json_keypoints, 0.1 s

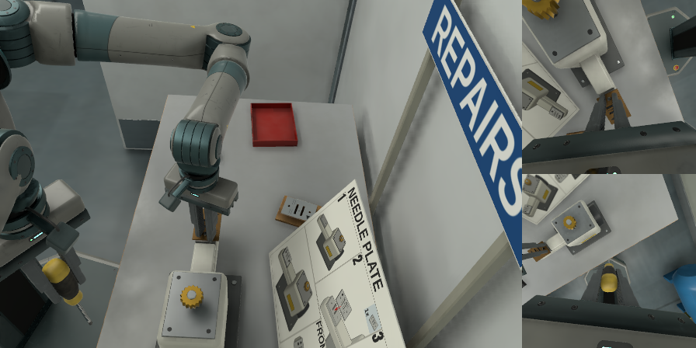R 397 -139 291, 0 0 -100, -42 -91 0, 29. L 511 109 121, 0 0 -100, -100 10 0, 15. Base. Camera 724 -343 870, -15 64 -75, 96 27 4
{"right": {"points": [396.6, -139.0, 411.4, 407.0, -116.9, 291.4, 386.2, -161.1, 291.5]}, "left": {"points": [510.7, 109.0, 241.2, 493.7, 110.5, 121.1, 528.7, 107.1, 121.3]}, "base": [0.0, 0.0, 0.000]}

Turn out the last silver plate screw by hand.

{"right": {"points": [396.7, -138.8, 411.7, 400.9, -129.9, 291.7, 392.4, -148.0, 291.7]}, "left": {"points": [511.3, 109.7, 241.4, 495.7, 116.9, 121.3, 527.4, 101.7, 121.5]}, "base": [0.1, 0.0, 0.000]}
